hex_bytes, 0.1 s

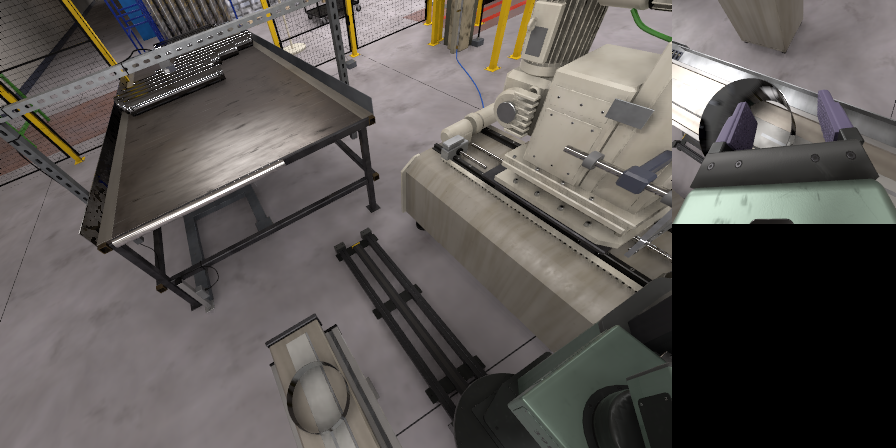R 133 572 -552, -45 52 -73, -85 0 52, 76. Base. Camera 1525, -15 75 64, 98 19 0

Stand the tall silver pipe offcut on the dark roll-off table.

7ED80D8438007A47FF853800800800
